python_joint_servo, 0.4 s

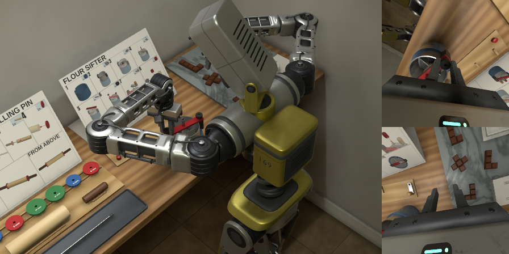R joints 85 60 -80 116 -107 86 59, 465 -251 191, 34 -3 -94, -7 -100 0, 36. L joints 92 33 -94 116 -89 86 -165, 367 83 149, 0 0 -100, 92 39 0, 24. Torso joints 473. Base. Camera -673 900 1475, 53 -47 -71, -71 -71 -6
right.servo_j([1.480, 1.046, -1.391, 2.019, -1.869, 1.505, 1.037])
right.gripper.move(0.036)
left.servo_j([1.612, 0.572, -1.648, 2.018, -1.562, 1.505, -2.872])
left.gripper.move(0.024)
torso.move(0.473)
base.move(0.000, 0.000, 0.000)

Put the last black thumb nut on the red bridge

left.servo_j([1.612, 0.572, -1.647, 2.018, -1.562, 1.505, -2.871])
left.gripper.move(0.039)
